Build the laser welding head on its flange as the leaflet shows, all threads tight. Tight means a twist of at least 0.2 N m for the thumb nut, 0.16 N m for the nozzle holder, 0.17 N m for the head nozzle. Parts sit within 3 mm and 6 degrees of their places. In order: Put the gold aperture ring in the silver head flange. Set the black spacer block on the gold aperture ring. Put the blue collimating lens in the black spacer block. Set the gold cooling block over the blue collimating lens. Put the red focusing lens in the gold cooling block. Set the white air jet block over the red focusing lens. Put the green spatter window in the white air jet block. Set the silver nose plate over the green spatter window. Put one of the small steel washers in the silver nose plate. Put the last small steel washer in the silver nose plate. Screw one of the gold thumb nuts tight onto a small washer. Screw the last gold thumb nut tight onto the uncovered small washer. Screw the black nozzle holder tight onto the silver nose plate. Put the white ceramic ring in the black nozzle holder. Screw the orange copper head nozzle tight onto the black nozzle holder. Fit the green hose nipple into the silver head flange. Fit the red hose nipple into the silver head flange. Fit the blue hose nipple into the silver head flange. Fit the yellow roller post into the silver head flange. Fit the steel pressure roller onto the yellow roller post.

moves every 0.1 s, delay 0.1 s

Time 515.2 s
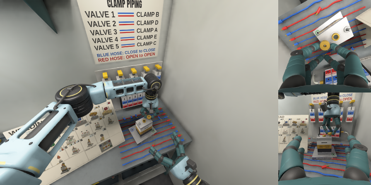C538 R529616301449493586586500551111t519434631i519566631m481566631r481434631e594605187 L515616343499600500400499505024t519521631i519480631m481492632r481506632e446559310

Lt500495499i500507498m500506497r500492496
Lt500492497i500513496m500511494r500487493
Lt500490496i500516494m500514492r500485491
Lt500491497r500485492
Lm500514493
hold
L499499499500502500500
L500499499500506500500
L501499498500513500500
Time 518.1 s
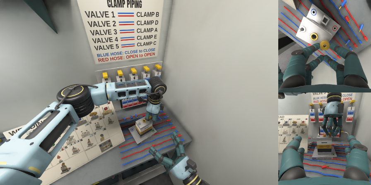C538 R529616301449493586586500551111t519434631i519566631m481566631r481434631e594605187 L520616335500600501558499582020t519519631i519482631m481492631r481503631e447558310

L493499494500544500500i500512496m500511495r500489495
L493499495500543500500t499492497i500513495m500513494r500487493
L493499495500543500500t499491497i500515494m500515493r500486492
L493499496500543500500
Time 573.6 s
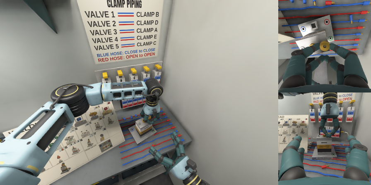C538 R529616301449493586586500551111t519434631i519566631m481566631r481434631e593605187 L516617333501600500597499524018t519518630i519483630m481495630r481504630e443558310

hold
hold
hold
L498499499500505500500
L497499499500510500500
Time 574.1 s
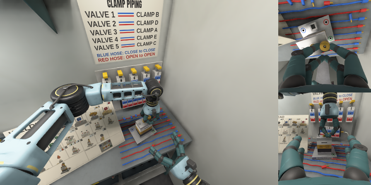C538 R529616301449493586586500551111t519434631i519566631m481566631r481434631e593605187 L516617333501600501598499522018t519518630i519483630m481495630r481504630e443558310

L497499499500514500500
L496499499500515500500
L496499499500515500500
L496499499500515500500
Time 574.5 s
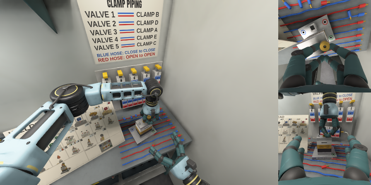C538 R529616301449493586586500551111t519434631i519566631m481566631r481434631e593605187 L516617333501600500600499508018t519518630i519483630m481495630r481504630e442558310

L497499499500511500500
hold
hold
hold
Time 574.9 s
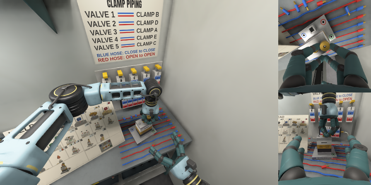C538 R529616301449493586586500551111t519434631i519566631m481566631r481434631e593605187 L515617333501600500600499499018t519518630i519483630m481495630r481504630e442558310

hold
L498499499500505500500
L497499499500510500500
L497499499500514499500
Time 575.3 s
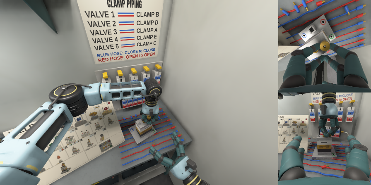C538 R529616301449493586586500551111t519434631i519566631m481566631r481434631e593605187 L515617333501600500600499493018t519518630i519483630m481495630r481504630e442558310

L497499499500515499500
L497499499500515500500
L497499500500515500500
L497499500500511500500
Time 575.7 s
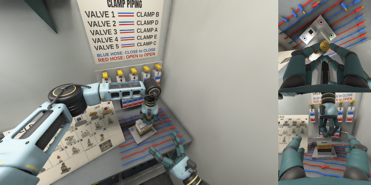C538 R529616301449493586586500551111t519434631i519566631m481566631r481434631e593605187 L514617333501600500598499480018t519518630i519483630m481495630r481504630e441558310

L498499499
hold
L499499499501502500500
hold
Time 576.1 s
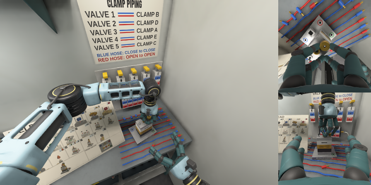C538 R529616301449493586586500551111t519434631i519566631m481566631r481434631e593605187 L514617333501600500597499475018t519518630i519483630m481495630r481504630e441558310

hold
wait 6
Lt500488496i500523490m500520489r500481489
Lt500499499i500502499m500502499r500498499
Lt500502500i500498500m500498500r500502500
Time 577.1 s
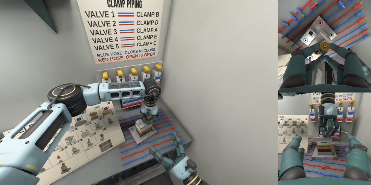C538 R529616301449493586586500551111t519434631i519566631m481566631r481434631e593605187 L514617333501600500597499474021t519519630i519482631m481493631r481506631e441558310

Lt500504500i500496500m500496500r500504500
Lt499507500i500492500m500488500r500512500
Lt499508500i500492500m500485500r500516500
Lt499503500i500496500
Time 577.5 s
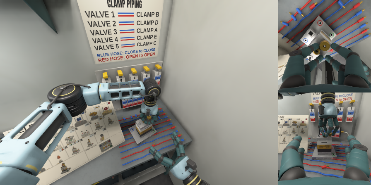C538 R529616301449493586586500551111t519434631i519566631m481566631r481434631e593605187 L514617333501600500596499474034t519525630i519475631m481484631r481515631e441558310

Lt500498500i500501500m500492500
Lr500504500
L499497500
L499494500t500499501
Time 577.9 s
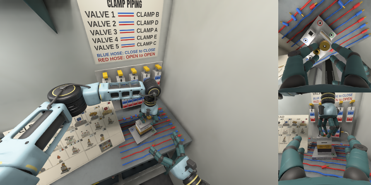C538 R529616301449493586586500551111t519434631i519566631m481566631r481434631e593605187 L514616333501600500596499474032t519524630i519476631m481477631r481523631e441558310

L498490499
L498485499
L498479498
L498474497500498500500
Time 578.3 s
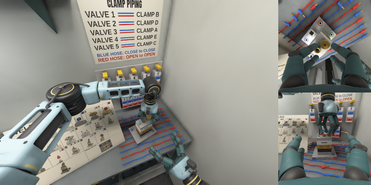C538 R529616301449493586586500551111t519434631i519566631m481566631r481434631e593605187 L514613333501600500596499474031t519523631i519476631m481476631r481523631e440556310

L496473496499495500500
L493475494500490500500
L490481492499485500500
L487487490500481500500
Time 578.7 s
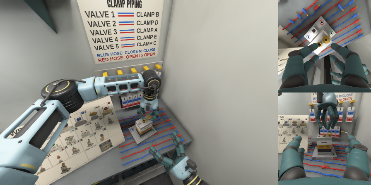C538 R529616301449493586586500551111t519434631i519566631m481566631r481434631e593605187 L512604331501600500599499485031t519523631i519476631m481476631r481523631e438553310

L485490489500479500500
L485492488500477500500
L485492488499477500500
L485492487499477500500
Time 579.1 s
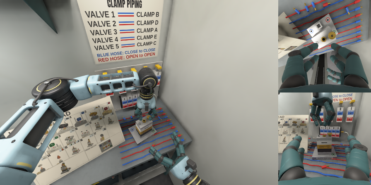C538 R529616301449493586586500551111t519434631i519566631m481566631r481434631e594605187 L507602328502600501600498509031t519523631i519476631m481476631r481523631e433551309

L485492488499477500500
L485492488500477500500
L485492488500478501500
L485492487500478501500
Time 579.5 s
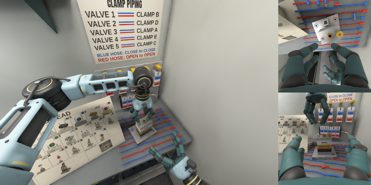C538 R529616301449493586586500551111t519434631i519566631m481566631r481434631e594605187 L503599325501600501594498533031t519523631i519476631m481476631r481523631e428550308

L485492487499478500500
L485492487499477500500
L485492487499477500500e486493495
L485492487500477500500
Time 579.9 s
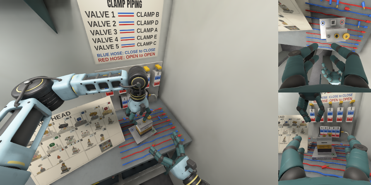C538 R529616301449493586586500551111t519434631i519566631m481566631r481434631e594605187 L499597321501600501585498553031t519523631i519476631m481476631r481523631e424549307

L486492487500477500500
L486492488499477500500
L486492489499477501500
L486491489499478501500
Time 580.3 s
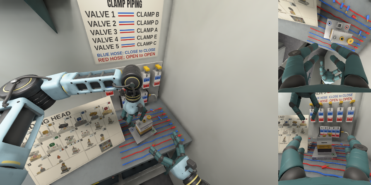C538 R529615301449493586586500551111t519434631i519566631m481566631r481434631e594605187 L495595318501600501569498572031t519523631i519476631m481476631r481523631e419547305

L486491489500478501500
L487492489500480500500
L488494490500482500500
L490495491499485500500
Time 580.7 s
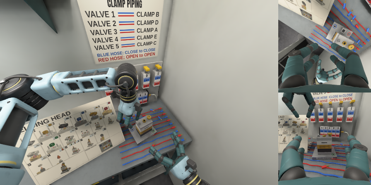C538 R529615301449493586586500551111t519434631i519566631m481566631r481434631e594605187 L490592315501600501550498587031t519523631i519476631m481476631r481523631e415546303

L492496493499488500500
L494497495
L497498497500496500500
hold
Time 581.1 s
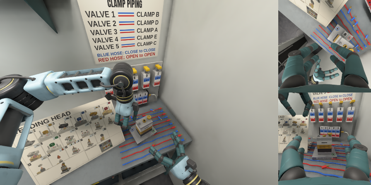C538 R529615301449493586586500551111t519434631i519566631m481566631r481434631e594605187 L489591313501600501542499591031t519523631i519476631m481476631r481523631e413545302

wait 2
Lt500501500
Lt500506502i500495502m500495502r500506502
Lt500519504i500482504m500482504r500519504
Lt500529502i500468502m500467502r500533502
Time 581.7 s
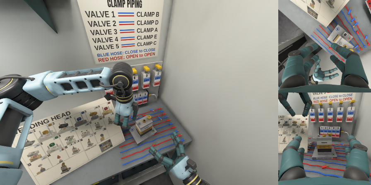C538 R529615301449493586586500551111t519434631i519566631m481566631r481434631e594605187 L489591313501600501542499591036t519527633i519474632m481474632r481526632e413545302

Lt500534498i500464499m500463499r500536499
Lt500525496i500472497m500472497r500527497
hold
Li500493498m500494498
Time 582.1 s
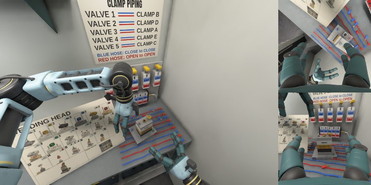C538 R529615301449493586586500551111t519434631i519566631m481566631r481434631e594605187 L489591313501600501542499591109t519563632i519438633m481438633r481562633e413545302

hold
Lt500501500m500499499r500501499
B498504500
B493512500
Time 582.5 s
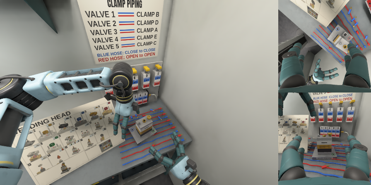C538 R529616301449493586586500551111t519434631i519566631m481566631r481434631e593605187 L488591313500600501542499591112t519566631i519434631m481434631r481566631e413545302

B487522500
B482531500
B477539500
B473546500
